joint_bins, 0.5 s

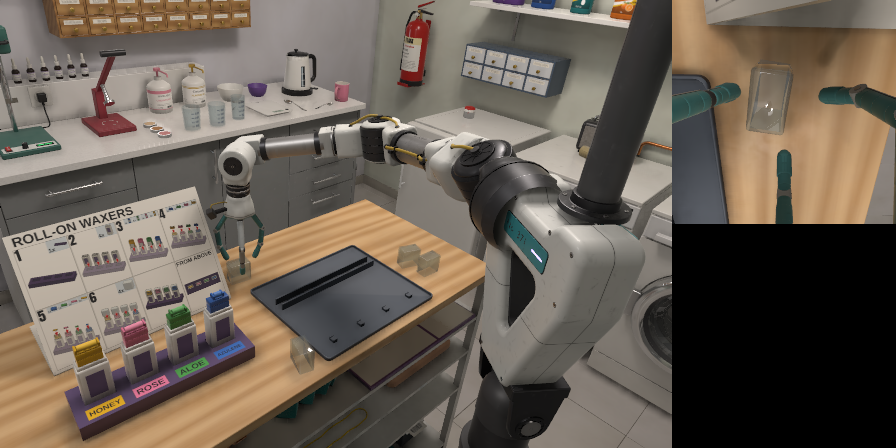R joints 54 75 -63 65 -95 78 -108, 481 -614 50, 0 0 -100, 11 -99 0, 79, tips 0 -52 199, 37 22 200, -37 22 199. Torso joints 443. Base. Camera 395 517 811, -13 -86 -49, -99 11 6

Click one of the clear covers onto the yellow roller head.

128 128 128 128 128 128 128 107 128 135 128 128 128 128 128 128 128 128 128 128 128
